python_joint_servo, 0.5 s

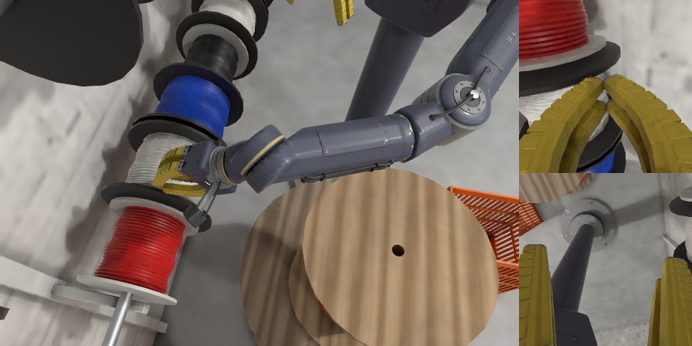R joints 94 28 -65 135 -117 134 -125, 351 -101 1187, 0 0 -100, 12 -99 0, 110. L joints 85 9 -74 43 -90 56 -141, 891 -44 1145, 44 -70 -56, 29 -48 83, 0. Camera 989 298 1719, -35 -33 -88, -68 73 0
right.servo_j([1.644, 0.480, -1.129, 2.360, -2.048, 2.347, -2.181])
right.gripper.move(0.110)
left.servo_j([1.485, 0.162, -1.286, 0.752, -1.575, 0.974, -2.460])
left.gripper.move(0.000)

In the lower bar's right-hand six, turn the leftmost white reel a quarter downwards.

right.servo_j([1.644, 0.480, -1.130, 2.358, -2.048, 2.347, -2.183])
left.servo_j([1.443, 0.167, -1.283, 0.759, -1.573, 0.943, -2.473])
